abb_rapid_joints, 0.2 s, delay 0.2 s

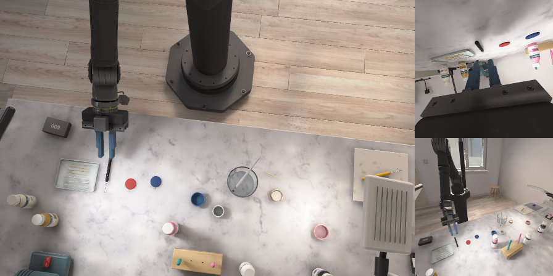R joints -21 53 100 140 34 20, 587 303 56, 58 61 -55, -73 69 0, 20. Camera 471 629 1007, -13 -19 -97, -79 61 -2
MoveAbsJ [-20.8,52.7,100.5,139.6,34.1,20.5], vmax, fine, tool0;
g_MoveTo 19.6;

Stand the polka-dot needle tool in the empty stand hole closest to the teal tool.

MoveAbsJ [-20.8,53.4,100.0,139.9,34.3,20.3], vmax, fine, tool0;
